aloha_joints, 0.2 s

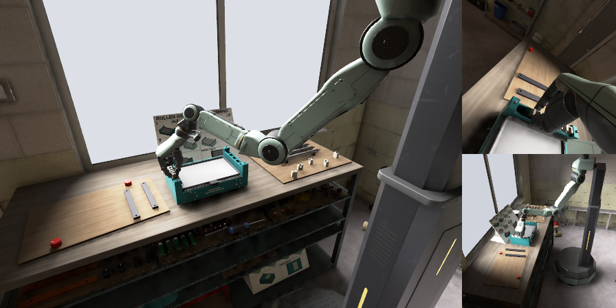R joints -38 32 76 23 -83 -45, 540 472 122, 2 -5 -100, 10 99 -5, 0, tips 19 42 148, 22 67 150, 8 54 76, -13 51 67. Torso joints 656. Base. Camera -350 574 633, 83 -34 -44, -38 -92 -1
[-0.661, 0.567, 1.319, 0.408, -1.448, -0.778, 0.00, 0.019, 0.042, 0.148, 0.022, 0.067, 0.150, 0.008, 0.054, 0.076, -0.013, 0.051, 0.067, 0.656, 0.000, 0.000, 0.000]

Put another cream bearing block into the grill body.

[-0.661, 0.567, 1.319, 0.408, -1.448, -0.778, 0.00, 0.020, 0.042, 0.148, 0.022, 0.067, 0.150, 0.008, 0.054, 0.076, -0.013, 0.050, 0.067, 0.656, 0.000, 0.000, 0.000]
